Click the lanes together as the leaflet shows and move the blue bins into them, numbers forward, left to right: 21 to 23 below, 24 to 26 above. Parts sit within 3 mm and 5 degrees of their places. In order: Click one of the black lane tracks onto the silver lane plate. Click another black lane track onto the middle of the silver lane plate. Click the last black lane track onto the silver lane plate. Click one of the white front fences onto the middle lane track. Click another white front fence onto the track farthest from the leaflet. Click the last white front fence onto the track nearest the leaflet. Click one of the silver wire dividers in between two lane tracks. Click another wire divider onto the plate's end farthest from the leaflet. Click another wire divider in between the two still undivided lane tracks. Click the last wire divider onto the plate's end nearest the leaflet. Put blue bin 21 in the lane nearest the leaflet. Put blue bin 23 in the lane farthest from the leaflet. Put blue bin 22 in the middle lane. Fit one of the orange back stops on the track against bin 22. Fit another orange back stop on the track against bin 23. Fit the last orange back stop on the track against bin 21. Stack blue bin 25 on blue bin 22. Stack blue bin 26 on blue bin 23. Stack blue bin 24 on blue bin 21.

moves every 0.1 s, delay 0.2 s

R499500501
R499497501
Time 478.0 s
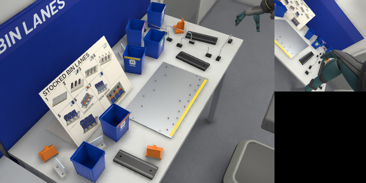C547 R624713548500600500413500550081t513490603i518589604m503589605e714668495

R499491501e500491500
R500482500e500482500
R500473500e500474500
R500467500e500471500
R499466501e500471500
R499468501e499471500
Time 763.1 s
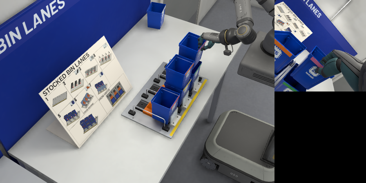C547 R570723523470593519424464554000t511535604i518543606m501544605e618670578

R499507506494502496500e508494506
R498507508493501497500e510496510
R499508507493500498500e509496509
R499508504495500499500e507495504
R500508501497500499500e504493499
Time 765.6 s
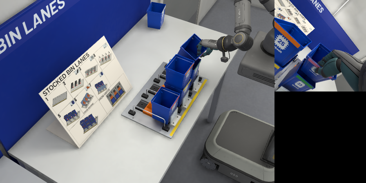C547 R570732523473594519424467557000t512534604i517543605m503543604e619665572

R500498501
R500495501
R500492501
R500489501
R500486501
R500483501t506530483m502491496
R500481501
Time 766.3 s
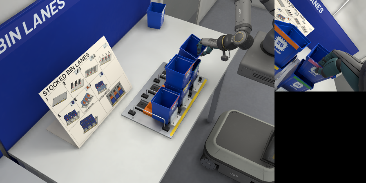C547 R570730523473594519424467556000t512534604i517542605m502544604e620664573

R500482501
R500486501
R500492501
hold
hold
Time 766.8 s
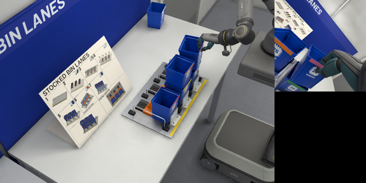C547 R570724523473595519424467557000t511536603i517542605m505546606e623662574

Rt508528484
hold
R500501501497504504500
R501504500493510509500e501493488
R500506502490513510500e501493489
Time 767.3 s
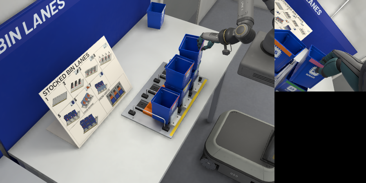C547 R570723523473595519424467557000t511536603i517543605m505546606e623662574

R499507504490510507500
R498507507490505502500
R498508507492502499500
R499508505494501498500
R500508502496500499500
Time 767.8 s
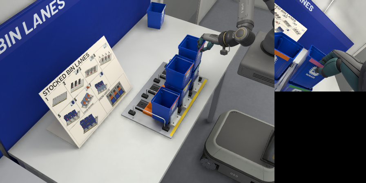C547 R570726524467593512435468569000t511536603i518543605m505546606e623660572

R500507501t509528484m499488493
R500508501
R499508503
R499508505
R499509506501500499500
